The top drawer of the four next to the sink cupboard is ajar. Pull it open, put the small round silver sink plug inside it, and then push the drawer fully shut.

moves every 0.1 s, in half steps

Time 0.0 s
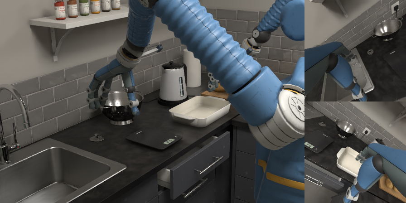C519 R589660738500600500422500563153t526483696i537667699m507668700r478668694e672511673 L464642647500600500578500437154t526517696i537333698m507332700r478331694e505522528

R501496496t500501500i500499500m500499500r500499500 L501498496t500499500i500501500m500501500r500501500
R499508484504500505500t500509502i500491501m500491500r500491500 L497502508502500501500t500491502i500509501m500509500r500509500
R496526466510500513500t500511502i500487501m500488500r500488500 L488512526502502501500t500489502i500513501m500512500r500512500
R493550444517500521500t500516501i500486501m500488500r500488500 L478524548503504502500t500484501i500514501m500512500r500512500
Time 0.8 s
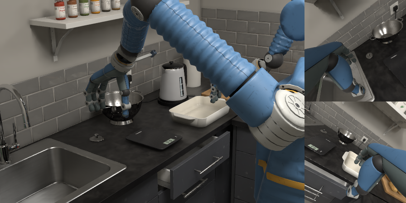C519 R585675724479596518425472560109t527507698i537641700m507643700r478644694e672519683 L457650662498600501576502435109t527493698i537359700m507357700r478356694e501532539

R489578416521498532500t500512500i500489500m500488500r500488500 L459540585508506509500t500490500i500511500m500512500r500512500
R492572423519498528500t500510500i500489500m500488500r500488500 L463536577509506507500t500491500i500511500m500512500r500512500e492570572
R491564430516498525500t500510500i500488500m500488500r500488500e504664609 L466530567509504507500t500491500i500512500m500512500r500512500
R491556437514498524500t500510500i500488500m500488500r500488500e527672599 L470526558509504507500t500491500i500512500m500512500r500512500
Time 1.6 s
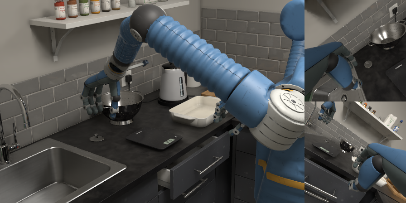C519 R581693707456582536435443551060t527531698i537617700m507617700r478617694e676568714 L447660683494600506572508431061t527470698i537383700m507383700r478383694e499549555

R495542458512498520500t500507499i500492499m500497499 L477520546506504505500t500492499i500508499m500503499
R493542457512498520500t500503500i500499500m500498500 L477520543t500496500i500501500m500501500
R494542455511498519500t500509499i500496499 L477520543506502505500m500501500
R493546454511498519500t500501500i500503500 L477522543506502505500t500496500i500501500m500501500
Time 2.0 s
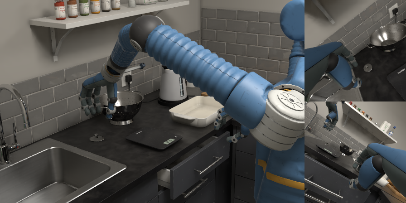C519 R580699701449575542441434546051t527536698i537612699m507615700r478616694e673589719 L443664690493599507571510430055t527466698i537385700m507385699r478384694e498557560

R491548453512498520500 L477522546506504505500t499500500i500499500m499500500
R491550450512498520500 L479522547506504505500
R491550450514498518500 L476524547506504505500m500499500
R491552450514498518500 L477530546506504505500
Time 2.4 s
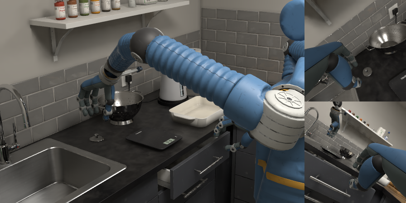C519 R578706695441566547449424541054t527535698i537615699m507615700r478616694e662609719 L440668698492599509569512429055t526466698i537385700m507385699r478384694e498567566

R491554450515498519500 L477534546506504505500
R491556450515496519500e446624471 L477536546507504508500
R488558450514498521500e486630469 L479538544
R488560453515498519500e523634464 L482542539508502506500
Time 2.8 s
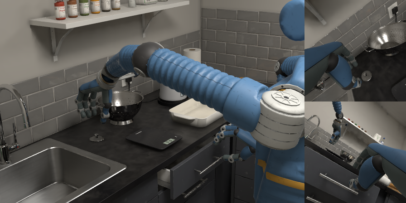C519 R576714688434554552458416534054t527535698i537615699m507615700r478616694e653629715 L436674706490599511567515427055t526466698i537385700m507384699r478384694e499579572

R489562456515498519500e545636459 L484544533508502506500
R491564460517498521500e550628455 L487546530508504506500
R489564466512496517500e547610456 L489550524
R488564476509496512500e539588459 L491550518505504506500
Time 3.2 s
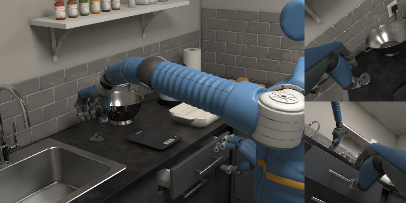C519 R573724682429542557467409526054t527535698i537615699m507615700r478616694e658651708 L433682711489599513566517426055t526466698i537385700m507384699r478384694e502592577

R489548484e528554474 L494540511
hold
hold
L505498494
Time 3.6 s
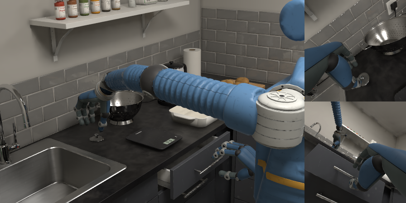C519 R572729681428540557469408525054t527535698i537615699m507615700r478616694e662658704 L432686713487598514565519426055t526466698i537385700m507384699r478384694e504599579

hold
hold
hold
hold
L506494489
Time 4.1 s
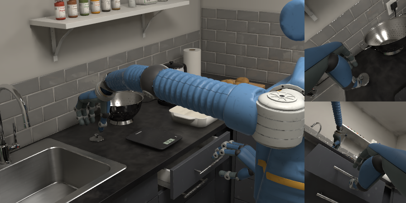C519 R572729681428540556468409525054t527535698i537615699m507615700r478616694e662658705 L432686713487598515565520426055t526466698i537385700m507384699r478384694e504599580

L507490488
R501496496 L508490486
L508490486
hold
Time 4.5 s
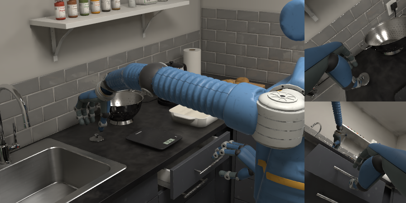C519 R572729681428540556468409525054t527535698i537615699m507615700r478616694e662658705 L432686712486598515564520426055t526466698i537385700m507384699r478384694e503597579

R500496497
R500496497
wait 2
R488504506t500506500i500495500m500493500r500493500e511504499 L506512492t500493500i500507500m500506500r500507500
R475510516t500511500i500489500m500488500r500488500e521508496 L505530494t500488500i500511500m500512500r500512500
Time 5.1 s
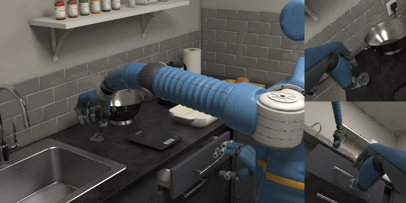C519 R572729681428541556468409525052t527536698i537614699m507614700r478615694e662658705 L432686712487598515565520426053t526465698i537386700m507385699r478385694e503597579

R462518529m500488500r500488500e529514492 L506550495t500499500i500502500m500502500r500506500
R459522534t500508500i500495500m500495500r500495500e529514492 L505560496503500500500t501493499i500503499m500501500r500505500
R463520532t500502500i500496500m500497500r500497500e525514491 L505554496t500498500i500503500m500503500r500502500
R469516527t500502500m500499500e518512493 L505542494i500504500m500505500
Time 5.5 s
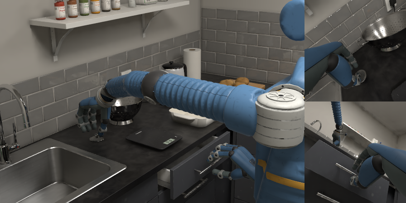C519 R566733686428540556468408525031t527547698i537604699m507603700r478604694e666660703 L433695713488598515565519426038t527456698i537393699m507391699r478394694e505605580

R481508515t500499500i500499500e512506497 L506524492t500498500i500503500m500505500
Rt500506499i500497499m500497499 Lt500493498i500503499
Rt500501500i500499500m500499500 Lt501485497i500508498m500503499
Rt500505499i500497499m500498499 L506496489t501483496i500509498m500504498
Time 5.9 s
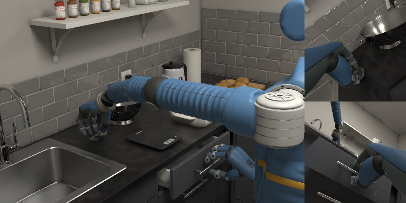C519 R563734688428540556468409525025t527550697i537601699m507600699r478603694e668661703 L432699713487598515565520426027t527450696i537398699m507396699r478395694e506609581

Rt499498501i500501501m500501501 Lt501489498i500506499m500503499r500505500
Lt501496499i500504499m500501500r500506500
Rt500501501i500499501m500497501r500496500 Lt501498500m500499501
Rt500505500i500495500m500494500r500495500 L509494489t501489497i500508498m500501500
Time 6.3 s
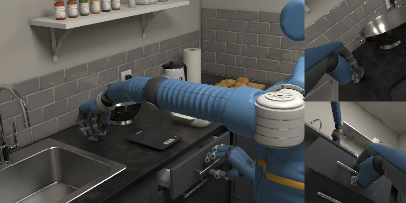C519 R563734688428541556468409525027t526548698i537602700m507601700r478602694e668661703 L432699713487598515565520426024t527448697i537398699m507399698r478400694e506609581

Ri500494500r500495500 Lt502480494i499513497m500504499
Rt500505500i500494500m500494499r500495500 Lt502478493i499513496m500505498
Rt500504500i500495500m500494500r500495500 Lt503478493i499516496m500505498r500502500
Rt500504500i500494500m500495500r500495500 Lt503478493i500517496m500504499
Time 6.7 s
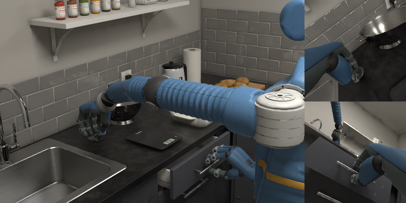C519 R563734688428540556468409525013t527555698i537594700m507593700r478595694e668661703 L433699713487598515565520426020t526446697i537398699m507403697r478401694e506609581

Rt500504500i500494500m500495500r500495500
Rt500504500i500494500m500500499r500499500 Lt504477493i499518495r500502500
R501498498t500504500i500499499 Lt504476492
Rt500505500i500500499
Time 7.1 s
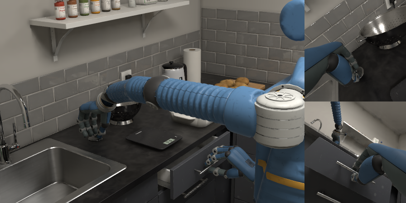C519 R563734688428540556468409525005t527560698i537590700m507591699r478593694e668661703 L432699713487598515565520426018t526446697i537398700m507405697r478404694e506609581

Rt499505500 Lt504476492i499519494m500502500r500502500
Rt499502500
Rt500508497i500494498m500497499r500498499
Rt502518493i500488496m500494498r500496499
Rt503526490i499484494m500492497r500495498
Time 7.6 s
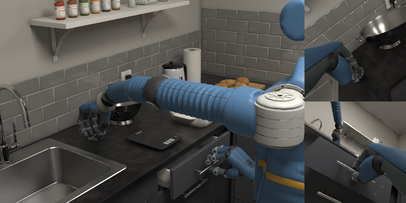C519 R563734689428541556468409525001t527564698i537590699m507590699r478593694e668661703 L432699713487598515565520426018t526446697i537398700m507406697r478406694e506608581

hold
Ri499485494r501495498
Ri500485495r501496499
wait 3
Lt504474492
R505496494 L509492489
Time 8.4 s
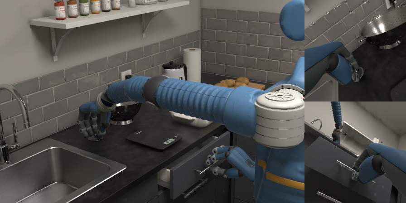C519 R563734689428541556468409525000t527564697i537588699m507589699r478592694e668661703 L432699713487598515565520426018t526446697i537398700m507406697r478406694e506608581

R511494489498502499500 L507476488
R520494480497502498500 L509456489i499520494r500501500
R533494470495500494500 L513424487
R545492462492500491500 L525402484
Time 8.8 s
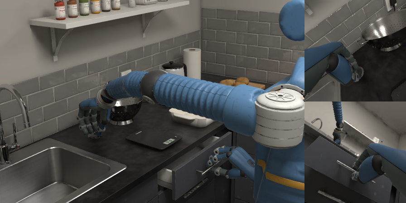C519 R566734687429543556466410526000t527564697i537588699m507589699r478592694e669661703 L433693713487598516565520427017t526446697i537399700m507406697r478407694e504603580

R553492455491500488500e547494501 L547404478500504500500
R558492451491500488500e562498498 L572420470498506499500
R564492446490500487500e565498495 L595444462497510498500t505473491i500520495m500501501e499392479
R576490438488500486500e561494497 L617466457494514498500
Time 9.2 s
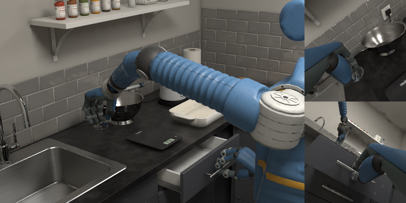C519 R574734680432551554460414531000t527564697i537588699m507589699r478592694e677660703 L442682710487598517562521425017t526446698i537399700m507406698r478407694e501583575

R586490428487500485500e555490497 L635484450492518497500
R598490419487500485500e552494495 L646498446492520497500t502480493m501505498r500502500
R601490416487500485500e557498491 L649504441492522497500i499509497
R599490418487500487500e571502484 L649506441492520494500t498511505i500498502m500501502r500505500e519436485
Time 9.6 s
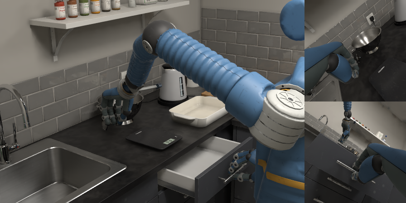C519 R589734668438560550452420537000t527564697i537588699m507588698r478591694e685660702 L463681702487598515552520417000t528429693i537411698m508411696r478408694e507563573

R592490424489500489500e570504481 L651506442493518492500t498511505m499499503r500505500e506452479
R581490431490498490500e559502483 L654508442495516491500t499508505i500500502m499500503r500505500e497464475
R569490440492498491500e548500487 L651510440493518492500t500500502i500503501m500504501r500504500e494470475
R558490451e549498485 L649514438491522495500t500496500i500504500m500505500e499474482
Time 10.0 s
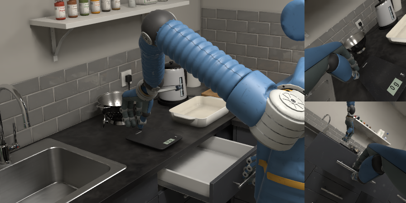C519 R601734658441566546447425540000t527564697i537587699m507588698r478591694e695661699 L485681695490598515545518413001t526438698i537411700m507411700r478414694e506555568

R545492462494500495500e548498484 L649514438491522493500t500496500i500506500m500506500e506476489
R528492474e537498488 L651514440491522493500t501491497i500505498m500503498e511476496
L649512441491524493500t502481493i499511496m501505497e514478498
L648512443491524495500t503471489i499516493m501507496e518480503
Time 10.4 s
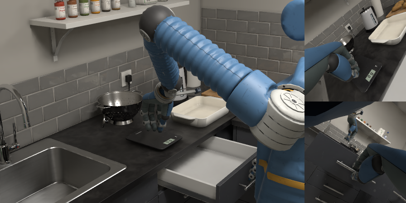C519 R605734654442568545446427542000t527564697i537587699m507588698r478591693e701661696 L508683687494599513535515408000t526431697i537414700m507417698r478415694e505551564

L648510443491524495500t503474490i499516494e521482509
L648510443491522495500e524482511
L648508443491522495500e526486515
L650508444491522495500
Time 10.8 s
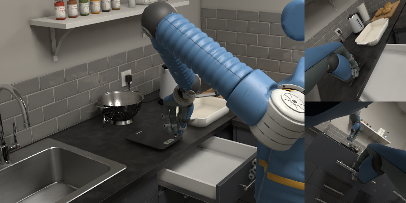C519 R606734654442568545446427542000t527564697i537587699m507588698r478591693e701661696 L530684678496599511525511404000t526430696i537413700m508418698r478415694e506548563

L648508446494522495500
L643508449494522495500
L634506452494520495500
L611504457492518497500e532494524
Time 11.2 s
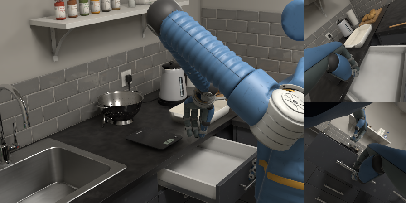C519 R605734654442568545446427542000t527564697i537587699m507588698r478591693e701661696 L552685671498600509515509401000t526430696i537413700m508418698r478415694e510547566

L590502466495514496500e524498521
L556502477497510498500e516500515
Le510502510
hold
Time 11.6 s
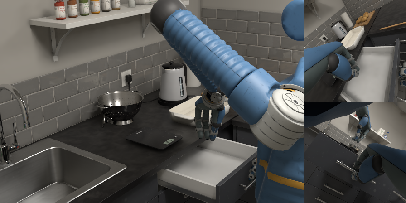C519 R605734654442568545446427542000t527564697i537587699m507588698r478591693e701661696 L561686668499600507510507401000t526430696i537413700m508418698r478415694e513546568

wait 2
Rr500496498
hold
L500498497
L498498499
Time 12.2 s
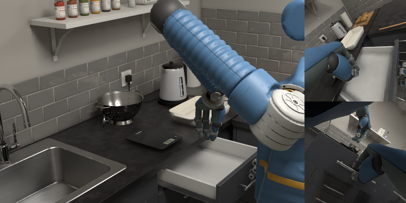C519 R605734654442568545446427542000t527564697i537587699m507588698r478590693e701661696 L561686668499600507509507401000t526430696i537413700m508418698r478415694e513546567

hold
hold
hold
Rt503521492i499489496m501497499r500498499 L480490480
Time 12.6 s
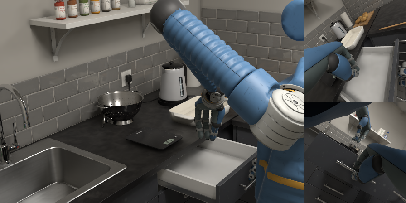C519 R605734654442568545446427542000t527564697i537587699m507588698r478590693e701661697 L561686668500600507509507401000t526430696i537413700m508418698r478415694e513546568

Rt501509497i499495498m500499499r500499500 L458482460
R502492494t500499500i500501500m500501500r500501500 L429472435e452478435
R502490494t500498500i500502500m500502500r500502500 L411466419e441472413
R505490494t500498500i501503500m500503500r500503500 L397464408e440468398
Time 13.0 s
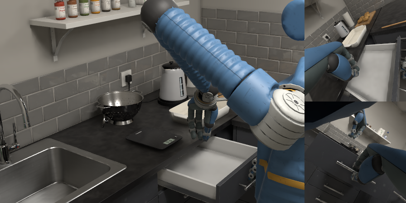C519 R605734654442568545446427542003t527560698i537589699m507589698r478592693e701661697 L550682659499600508509508401000t526430696i537413700m508418698r478415694e506543559

R509486492t500498500i500504500m500504500r500504500 L391462403e447460388
R519476485t500490500i500512501m500509500r500510500 L390462400e454458383
R527460478502500501500t500481499i499515500m500517500r500512500 L389462399e465454382
R526434477505500506500t500481499i500515500m500515501r500511500e535486494 L389462399e476452380
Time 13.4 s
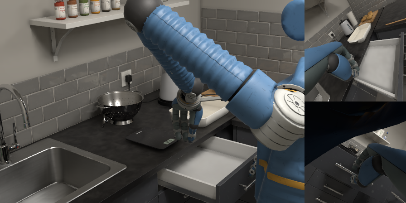C519 R608730652442568545446427542030t527547698i537602699m507603698r478603693e703660696 L533677645500600508509508401000t526430696i537413700m508418698r478415694e496539539

R518408483510500513500t500491500i500508500m500508501e546482493 L389462399e488450382
R501382496517500521500i500502500e540478498 L389460399e498448385
R482368507520500526500t500503500e524476506 L389460399e510446389
R458368521524500528500t500502500i500499500e503476512 L389460399e520444396
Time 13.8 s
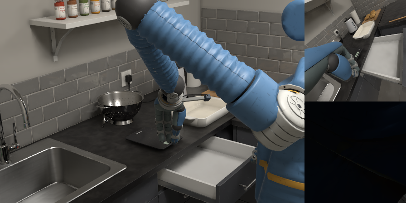C519 R608712652436559550453419536039t526542698i537607699m507607699r478607693e709657696 L516671630500600509509509401000t526430696i537413700m508418698r478415694e492533518

R436374531522500527500 L387460397e529442404
R410390541517500521500 L386460399e539440414
R392408548 L386458399e547440423
R376426553508500506500 L388458400e552442436
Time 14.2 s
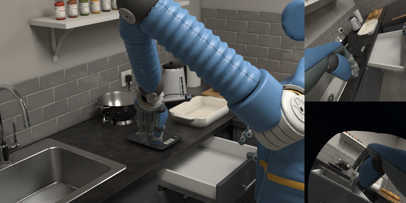C519 R594696658432549554461413530038t527543698i537607700m507607699r478607693e706654699 L499666615500600509509509401000t526430696i537413700m508418698r478415694e494527500

R367442554506498499500 L392460404e555444449
R362450555511496489500 L403464412e551450466
R357454554516496479500 L419470425e545458481
R356456553520494470500 L445476450e534466499
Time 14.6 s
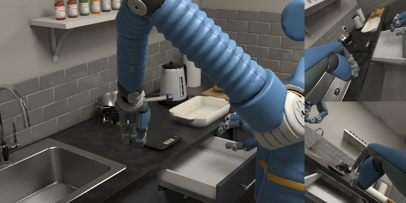C519 R573689668435551556454414524038t527543698i537607700m507607699r478607693e697651704 L485661602500600509509509401000t526430696i537413700m508418698r478415694e500521489

R352458550523494467500 L469484471e525476514
R352462550524492466500 Le517484523
R352464547524492466500 L496496495
R352466547523492467500
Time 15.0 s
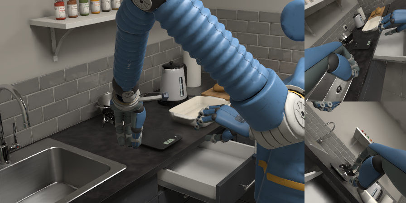C519 R550685676444556561437423513038t527543698i537606700m507607699r478607693e682645710 L482660600500600507509507401000t526430696i537413700m508418698r478415694e502519488

R349468545521492466500e386454526
R347472544521492466500e383452521
R346474542521492466500e378452514
R345478540521492466500e373448510
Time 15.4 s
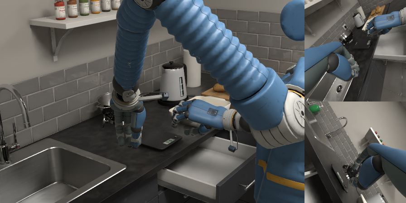C519 R527682684454559566423436503038t527543698i537606700m507607699r478607693e664639713 L482660599499600507509507401000t526430696i537413700m508418698r478415694e503518489

R345480540521492466500e371446504
R345484537521492466500e367444496
R343486536521490466500e366442487
R343490533521490466500e365444479
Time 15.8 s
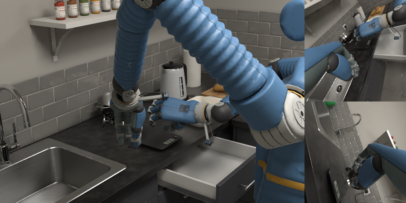C519 R504681690464559572412453494038t527543698i537606700m507607699r478607693e643631713 L482660599499600507509507401000t526430696i537413700m508418698r478415694e503518489

R343494533521490466500
R344496531521490466500
R344496531521492466500
R343498530520492468500
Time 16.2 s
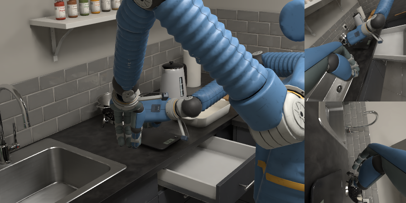C519 R480682696474556578404474487038t527543698i537606700m507607699r478607693e620621707 L482660599499600507509507401000t526430696i537413700m508418698r478415694e504518489

R344500531520490468500e360450427
R346502535520490468500e367462417 Le493504512
R352506544519490469500
R365512563513490477500 L503496500500500500500
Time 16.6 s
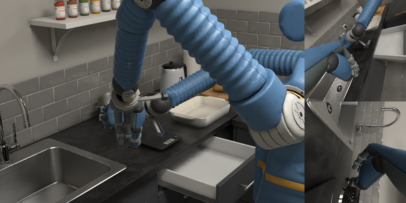C519 R457684702483551584402496483038t527543698i537607700m507607699r478607693e598613695 L482660599499600507509507401000t526430696i537413700m508418698r478415694e504517489

R382522583508492486500e410478417
R409528604e438496437 L504496501
R436532615
R463530610e475520470
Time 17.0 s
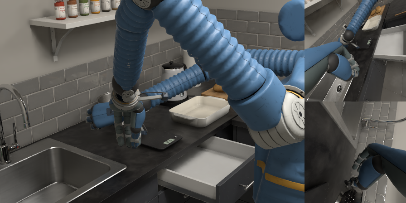C519 R442689717486550585402503482038t527543698i537607700m507607699r478607693e585610683 L481660599499600507509507401000t526430696i537413700m508418698r478415694e504517489

R479526595e483522479 Le491508511
R491516564e491520485
Re491516488
R502498514
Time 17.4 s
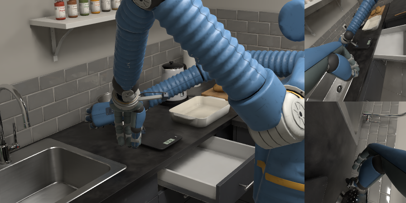C519 R440692727483550585402501480038t527543698i537607700m507607699r478607693e584611681 L482660599499600507509507401000t526430696i537413700m508418698r478415694e504517488

hold
hold
hold
hold
hold
